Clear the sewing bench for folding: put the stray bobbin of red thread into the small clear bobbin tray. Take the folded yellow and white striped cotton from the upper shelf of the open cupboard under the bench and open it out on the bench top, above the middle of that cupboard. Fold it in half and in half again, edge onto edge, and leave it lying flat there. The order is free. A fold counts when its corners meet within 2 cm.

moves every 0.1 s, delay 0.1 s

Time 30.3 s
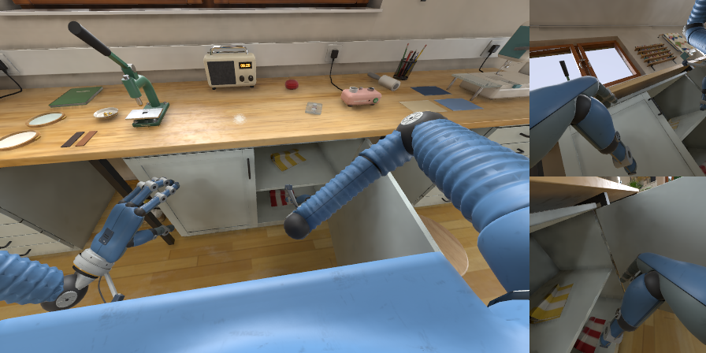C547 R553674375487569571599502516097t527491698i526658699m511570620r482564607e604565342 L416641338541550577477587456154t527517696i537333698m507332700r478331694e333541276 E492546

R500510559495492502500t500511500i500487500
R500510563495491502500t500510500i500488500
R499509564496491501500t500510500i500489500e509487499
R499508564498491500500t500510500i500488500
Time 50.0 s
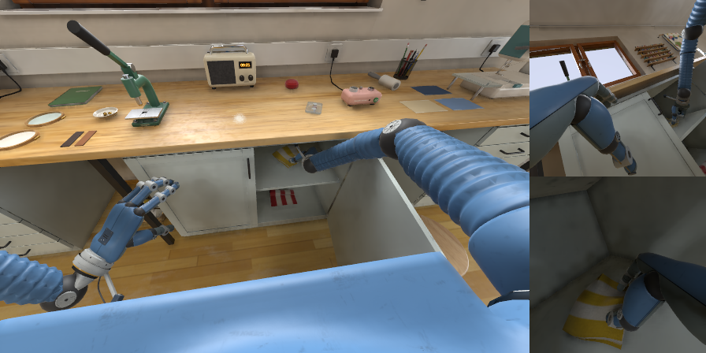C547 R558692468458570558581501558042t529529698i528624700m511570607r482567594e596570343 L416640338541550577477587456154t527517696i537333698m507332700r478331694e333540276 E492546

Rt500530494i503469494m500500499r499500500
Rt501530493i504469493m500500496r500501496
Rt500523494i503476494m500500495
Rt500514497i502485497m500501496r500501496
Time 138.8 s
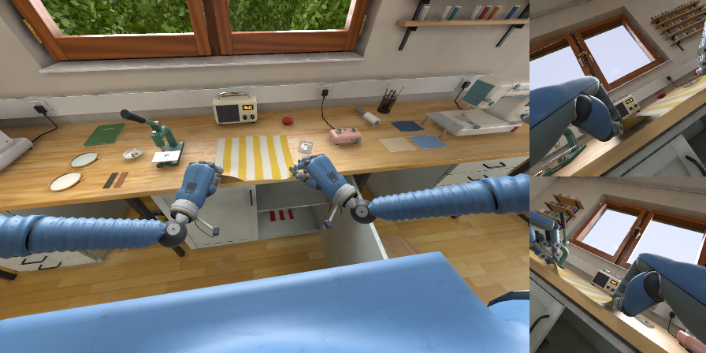C547 R537642387454557568468418547000t526564698i532584701m511572601r481569590e663568297 L452641383515558580489582443000t525438698i530416701m511428602r482431591e343582281 E492546

Rt502485500i497520501m500502512r500497513 Lt502513500i497480501m500500510r500501509
Rt502484501i498517499m500500510r500497510 Lt502515501i497480500m500500506r500501509
Rt500491501i499509500 Lt500509501i499491500m500500504
Rt500498501i500500499m500499502r500500502 Lt500502500i500501499m500500504
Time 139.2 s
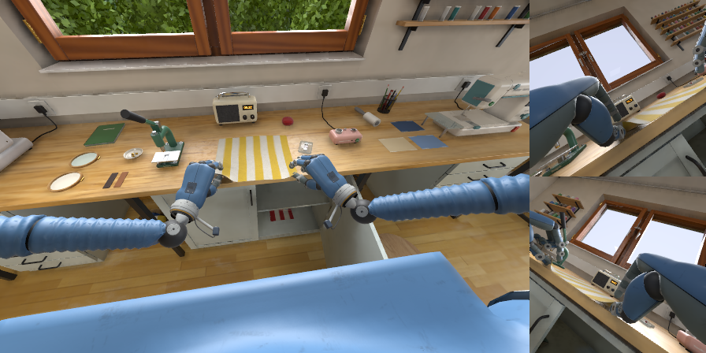C547 R537642387454557568468418547010t527551697i529601700m511571617r482565605e663568297 L452641383515558580489582443010t526449698i528398701m511429614r482435603e343582281 E492546

Rm500500501 Lm500500504
Ri500499500
hold
R500499498t500498500 L499498498
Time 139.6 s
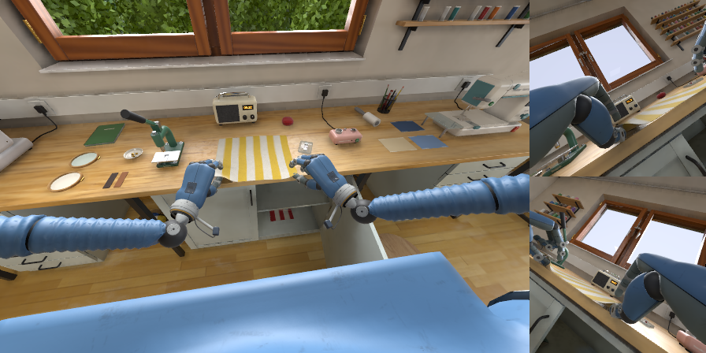C547 R537641387454557568468418548010t527550698i529601700m511570620r482565607e663568297 L452641383515558580489582443011t526451698i528399700m511430619r482435606e343582281 E492546

R500499496 L500498496
R500499491t500496500i500501500e501504497 L500498491t500501500i500499500
R501499485 L501499484
R502499480t500495500i500502500 L502499479501500500500t500502500i500498500e498507493
R504498477t500499500 L502499476
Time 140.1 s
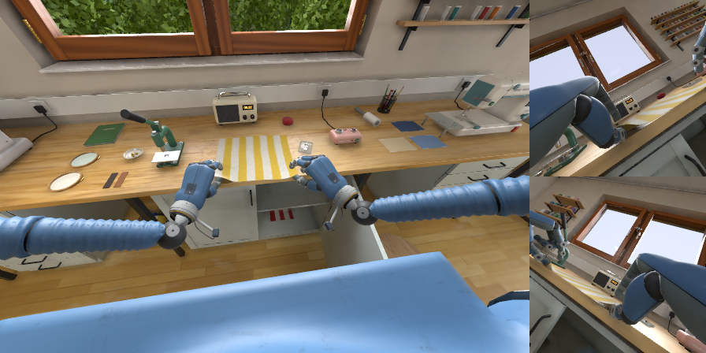C547 R537642384454557568468418548013t526547698i529602700m511570620r482565607e664568295 L453641381515558580489582443012t526452698i528398700m511430619r482435606e343582280 E492546

R504500476502500501500t500497500i499504500 L501501474502501499500t500504500i499496500
R506502476504501503500t500498500 L499502473504501499500t500505500
R508505478506502504500t500493500i498508500 L497506470507502498500t500508500i499492500
R511507480509503506500t500493500i499507500 L494509467510503498500t500507500i499493500
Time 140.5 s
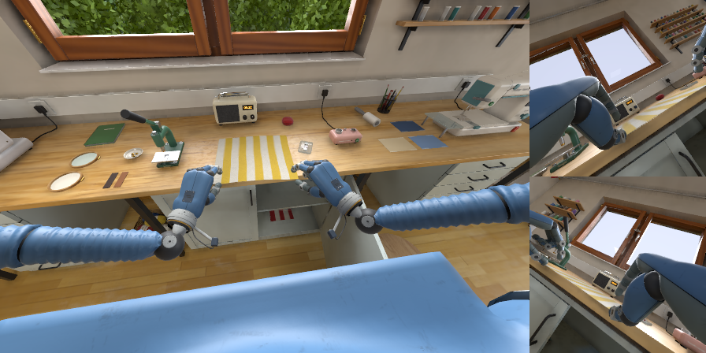C547 R539642378454556569469417546018t526544698i528605700m511570620r482565607e666569292 L453641374516556581489583445018t526456698i528395700m511430619r482435606e341584277 E492546

R513510481511504507500t500494500i499507500 L490512465513503497500t500506500i499493500e497519480
R514513482512505508500t500492500i499509500 L488514464515504497500t500509501i499491500e498521480
R513515483512505508500t500494500i499506500 L489516467515504497500t500506501i499494500e501521484
R511518486510504506500t500493500i499507500 L491520473512504497500t500507500i499493500e504520489
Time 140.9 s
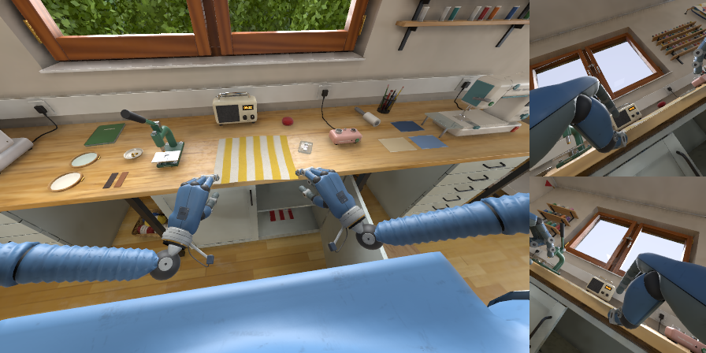C547 R543644372454545576477411538031t526535698i527615700m511570620r482565607e664575292 L451644364520545587490589456032t526465698i527385700m511430619r482435606e340590271 E492546

R507519490507503504500i500504500 L494520482508503498500
R504518495504502502500 L497519490
R501514498 L499514495
L499508498
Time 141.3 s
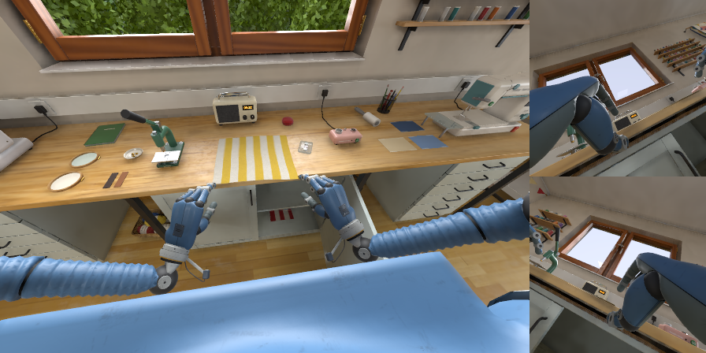C547 R546650369454534582483406530041t526529698i527621700m511570620r482565607e660583294 L448649357524534591491594467042t526471698i526379700m511430619r482435606e341595268 E492546

hold
hold
hold
L500499499
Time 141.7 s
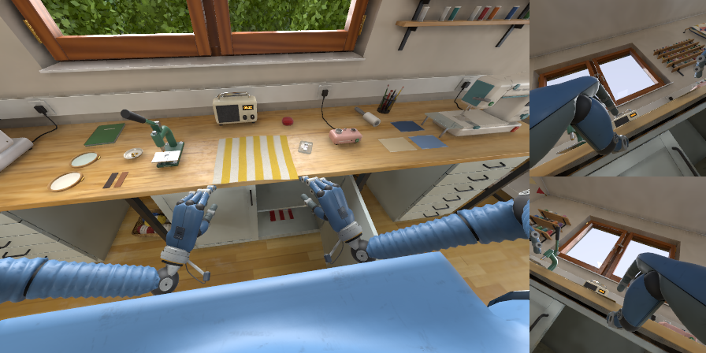C547 R546652369454534582484406530041t526529698i527622700m511570620r482565607e659585295 L448652357524534591491594467042t526472698i526378700m511430619r482435606e342597268 E492546

hold
hold
R495498504498502499500 L501499508498498500500
R490498511496504498500 L502498518496496501500
R482498521492507496500e492502510 L504498532492493501500
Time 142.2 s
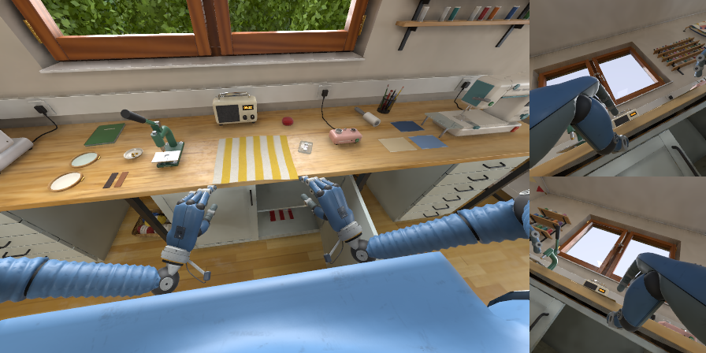C547 R546652370455535582484406531041t526529698i527622700m511570620r482565607e659585295 L448652358523535591491594466042t526472698i526378700m511430619r482435606e342597269 E492546

R477499528490508495500e489503513 L505499542489491502500
R477500527490508495500e487503515 L505501542489492502500
R481503523492506496500 L504503536491493502500
R488506518 L501507525
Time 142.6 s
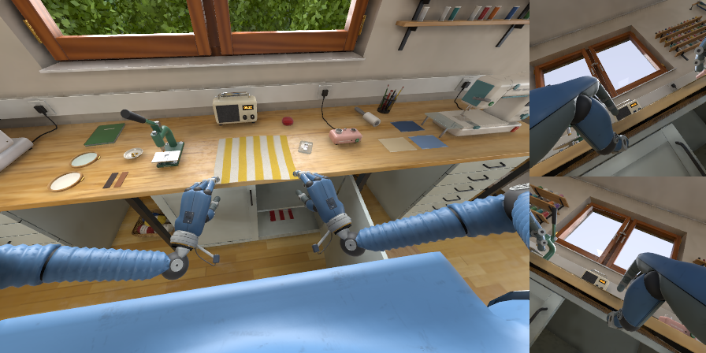C547 R540653378464545582482411542042t526529698i527622700m511570620r482565607e656586298 L450653370515545588493589455042t526472698i526378700m511430619r482435606e346596274 E492546

R493510513 L500509517
R496509509 L499510510
R498507506 L499508506
R500504502 L500504500
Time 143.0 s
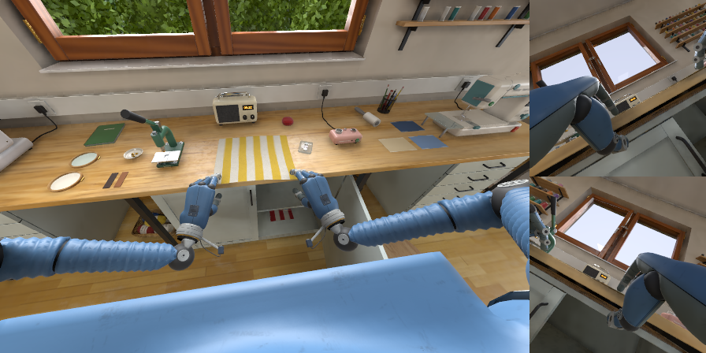C547 R538657383467548581482412545042t526529698i527622700m511570620r482565607e653587301 L450656376512548587494588452042t526472698i526378700m511430619r482435606e349597278 E492546

R501501498 L502501494e501505498
R503501494i500499500 L503500487i500501500
R504500492 L505500482
R505499491i500497500 L506499480i500503499
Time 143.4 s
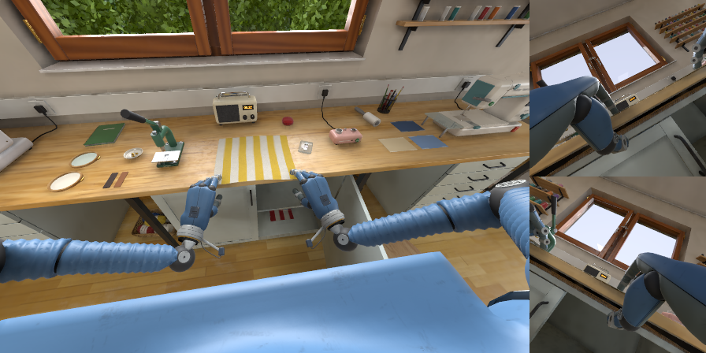C547 R538657382467548581482412544043t526529698i526624700m511570620r482565607e652588302 L451657375512548587493588452043t526472698i526376700m511430619r482435606e349598277 E492546

R505497491 L506497481
R503493493i500496499 L504494487i500503499
R501490496i500496499 L502491493i501503500
R500490498 L500490497
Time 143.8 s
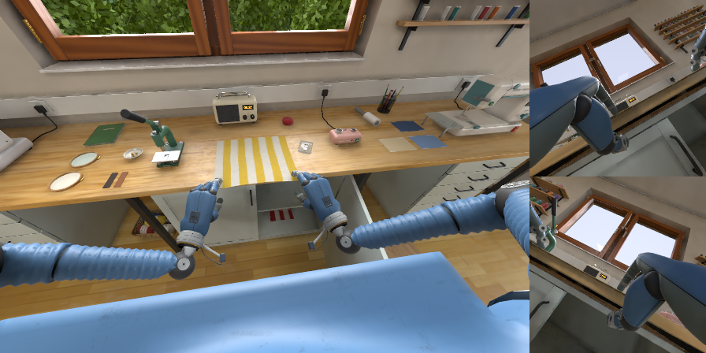C547 R539656380467548581482412545041t526529698i527621699m511570620r482565607e654587300 L452656369512548587493588452041t526472698i526379699m511430619r482435606e349599276 E492546

R500491499t500507500i500496500 L500491499t500493500i500503500
R499493500501500500500t500508500 L499493499501500500500t500492500i499504500
R499493500502500501500t500508500i500497501 L500494500502500499500t501492500i500504500
R498493501504500502500t500507500i500497501 L500494501504500499500t500493500i500504500
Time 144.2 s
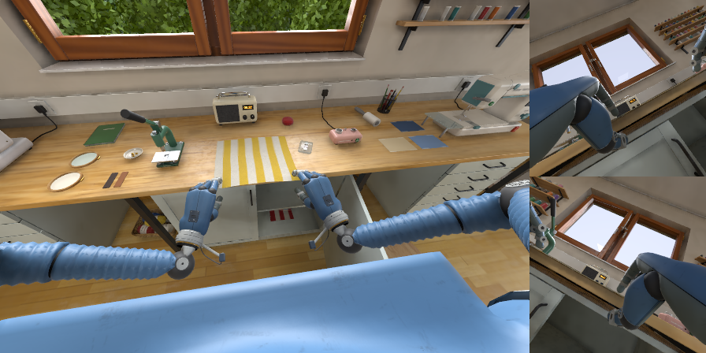C547 R540654380467548581482412545033t526535698i527617699m511570620r482565607e655585300 L452654369512548587493588453033t526465698i526382699m511430619r482435606e348598276 E492546

R497492501505500502500t500506500i500496500 L501493502506500499500t500494500i500504500
R497492502506500503500t500506500i500493500 L501493502507500499500t500495500i500504500
R497492502507501503500t500505500i500494500 L501492502507500499500t500496500i500504500
R498492502507501503500i501494500 L501492502507500499500t500496500i500504500
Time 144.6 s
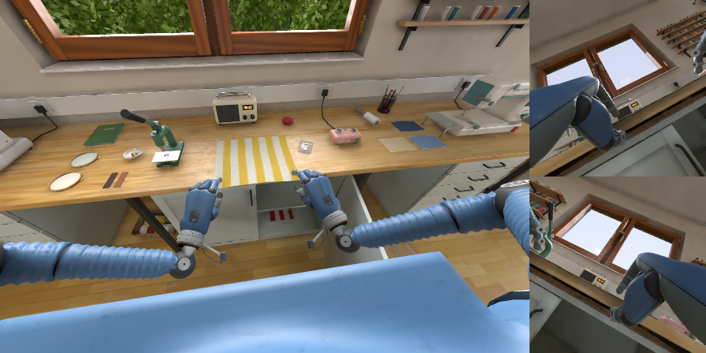C547 R539652381466543584484410540022t526543698i527612700m511570620r482565607e653587301 L453652370512543590494591458024t526458698i527387700m511430619r482435606e349599277 E492546

R497492502507500502500t500504500i501493500 L501492502507500499500t500496500i500504500e506507501
R497493502506500502500t500504500i501494500 L500493502506500500500t500496500i500504500
R498494502t500504500i500494500 L500494502505500500500t500496500i500504500
Rt500504500i500494500 Lt500497500i501504500
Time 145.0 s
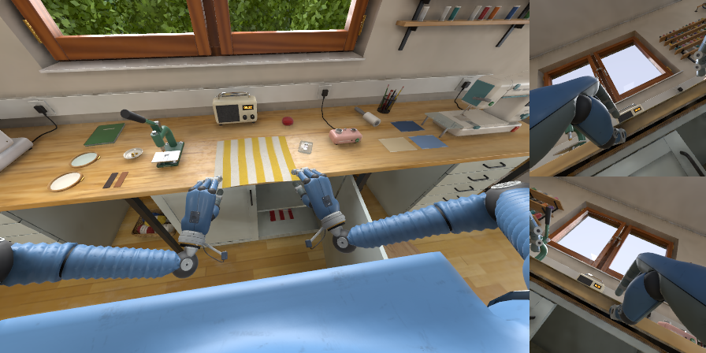C547 R538650382465536587487407533014t526548698i528604700m511570620r482565607e651589302 L453650371513536592495593464017t526453698i528391700m511430619r482435606e351601277 E492546

Rt500504500i500494500 Lt500496500i501504500
R499497499501500500500t500504500i501494500 Li501504500
Rt500504500i501494500 Lt500496500i500504500
Rt500504500i501494500 Lt500496500i500504500
